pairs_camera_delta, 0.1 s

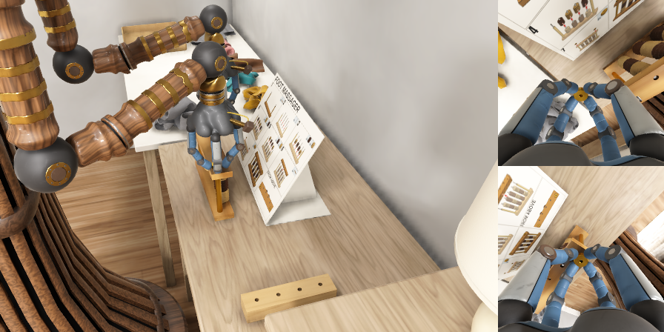R -85 -9 1179, 2 83 56, -99 9 -10, 23, tips 0 -21 179, 22 0 178, 0 21 179, -21 0 179. L -97 -196 1477, 3 83 56, 33 53 -79, 23, tips 0 20 179, 21 0 178, 0 -22 179, -22 0 179. Base. Camera 836, -2 -83 -56

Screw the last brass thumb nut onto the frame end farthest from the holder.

R: position x=+0 y=+1 z=+0 rotation rx=-0.1 ry=+0.0 rz=+0.0 grip=-15 thumb thumb_x=+0 thumb_y=+14 thumb_z=-8 index index_x=-19 index_y=-1 index_z=-10 middle middle_x=+0 middle_y=-19 middle_z=-10 ring ring_x=+22 ring_y=-1 ring_z=-13 | L: position x=-14 y=+0 z=-25 rotation rx=-0.7 ry=-7.4 rz=-4.6 grip=-15 thumb thumb_x=+0 thumb_y=-14 thumb_z=-7 index index_x=-18 index_y=+0 index_z=-11 middle middle_x=+0 middle_y=+21 middle_z=-11 ring ring_x=+22 ring_y=+0 ring_z=-12
